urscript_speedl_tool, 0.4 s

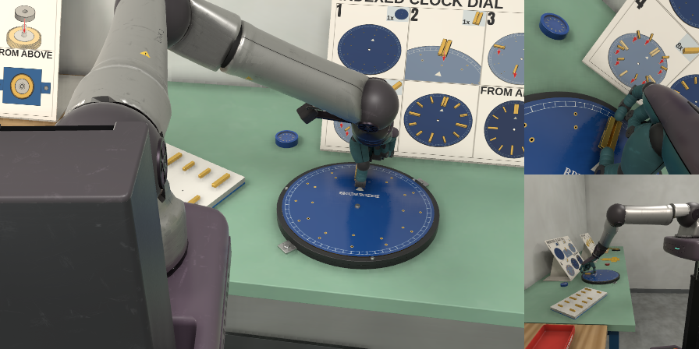R 155 791 1110, 0 100 0, 18 0 98, 23, tips 16 21 107, 17 73 107, 6 46 62, -10 43 56, -22 42 51. Base. Camera 812, -1 58 82, 100 2 0

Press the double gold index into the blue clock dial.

speedl(in_tool([-0.001, -0.001, 0.006, 0.00, 0.00, 0.00]), a=5)
rq_move(234)
set_thumb([0.000, 0.000, 0.000])
set_index([0.000, 0.000, 0.000])
set_middle([0.000, 0.000, 0.000])
set_ring([0.000, 0.000, 0.000])
set_little([0.000, 0.000, 0.000])
set_base([0.000, 0.000, 0.000])
